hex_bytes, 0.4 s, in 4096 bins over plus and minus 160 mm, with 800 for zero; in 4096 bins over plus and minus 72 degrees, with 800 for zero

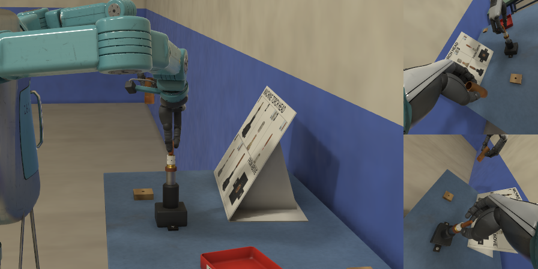R -65 354 1502, 1 100 0, 12 0 99, 25, tips 15 26 124, 24 67 125, 7 67 125. L -138 266 1832, 1 100 0, -87 0 49, 18, tips 16 -30 124, 25 -63 125, 7 -63 123. Base. Camera 545, 0 22 98, 100 -2 0

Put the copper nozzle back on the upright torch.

8017FA7FF80C8093CBBC0800800800800800800800800800800800800800800800F7C800800800800800800800800800800800800
